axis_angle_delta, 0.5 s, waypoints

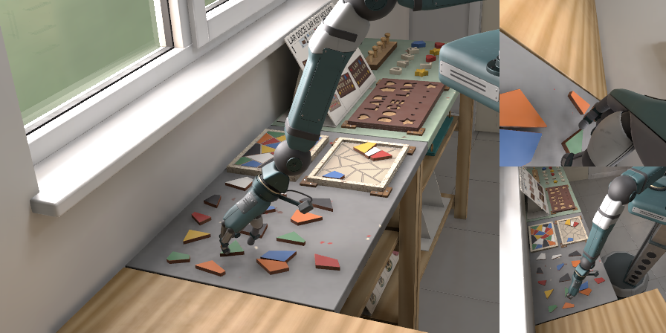R 249 603 28, 36 5 -93, -15 99 0, 27, tips 15 17 124, 16 74 125, 6 43 74. Base. Camera -1030 974 866, 85 -28 -44, -34 -94 -8

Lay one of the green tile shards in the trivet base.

position: -0.2 0.2 -0.8; rotation: -0.21 0.00 -0.98 0.1; gripper: 2.5; thumb: -0.1 0.2 0.0; index: -0.1 0.0 0.1; middle: 0.1 0.0 -0.1
